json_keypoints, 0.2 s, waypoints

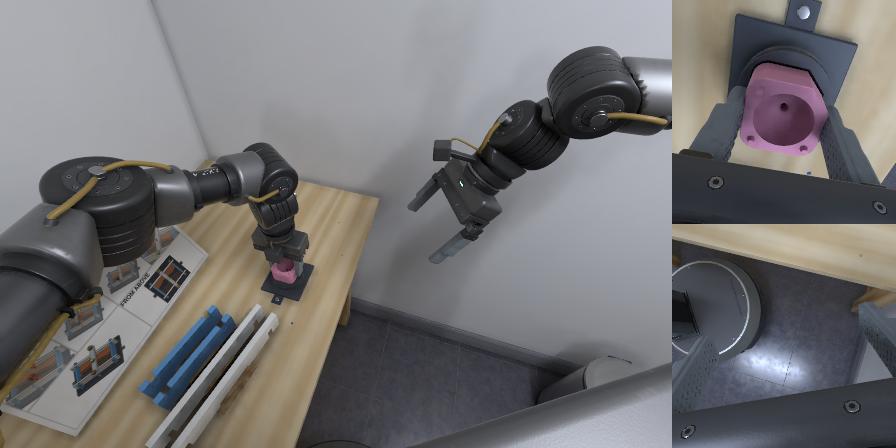R 436 -263 255, 6 50 -87, 99 -11 0, 110. L 559 -8 54, 1 0 -100, -54 -84 -1, 56. Base. Head -14 49. Camera 126 -20 681, 64 -16 -75, -25 -97 0
{"right": {"points": [429.0, -322.6, 358.8, 371.1, -255.8, 254.8, 500.3, -269.8, 255.1]}, "left": {"points": [558.2, -9.0, 173.5, 538.6, -40.3, 53.3, 579.5, 23.3, 53.8]}, "base": [0.0, 0.0, 0.000], "head": [-0.251, 0.852]}

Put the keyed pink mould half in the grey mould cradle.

{"right": {"points": [428.8, -322.5, 358.8, 370.9, -255.7, 254.8, 500.2, -269.8, 255.1]}, "left": {"points": [559.4, -9.5, 171.8, 541.5, -36.4, 51.6, 577.1, 18.9, 52.0]}, "head": [-0.249, 0.851]}
